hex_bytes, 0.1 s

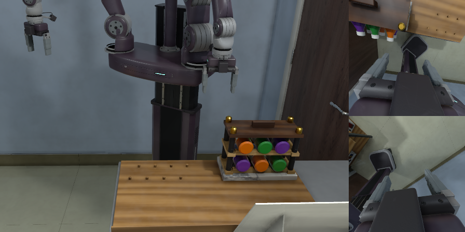R -586 435 1494, 0 100 0, -89 0 46, 94. L 179 460 1165, 1 100 1, -100 1 -7, 94. Base. Camera 752, 2 44 90, 100 -4 0

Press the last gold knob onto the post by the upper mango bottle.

done
